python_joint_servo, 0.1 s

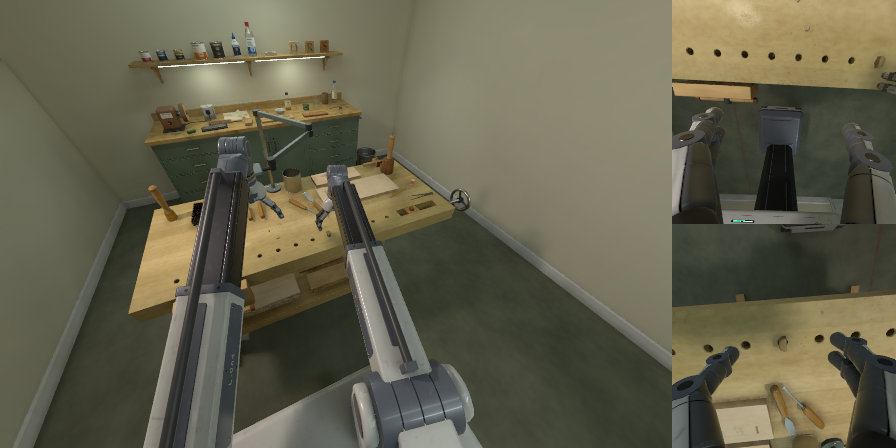R joints 12 95 213 4 -92 -101, 684 -293 117, 7 5 -100, 2 100 5, 100, tips 0 -59 145, 12 58 147, -12 58 147. L joints -17 109 230 0 -109 107, 639 -11 271, 0 0 -100, 0 -100 0, 126, tips 0 75 145, 12 -74 147, -12 -74 147. Torso joints 715. Camera 38 -33 771, 67 -28 -69, -39 -92 0
right.servo_j([0.215, 1.661, 0.213, 0.064, -1.602, -1.763])
right.gripper.move(0.100)
right.move_thumb(0.000, -0.059, 0.145)
right.move_index(0.012, 0.058, 0.147)
right.move_middle(-0.012, 0.058, 0.147)
left.servo_j([-0.298, 1.901, 0.230, 0.000, -1.902, 1.868])
left.gripper.move(0.126)
left.move_thumb(0.000, 0.075, 0.145)
left.move_index(0.012, -0.074, 0.147)
left.move_middle(-0.012, -0.074, 0.147)
torso.move(0.715)

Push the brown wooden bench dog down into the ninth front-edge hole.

finish()
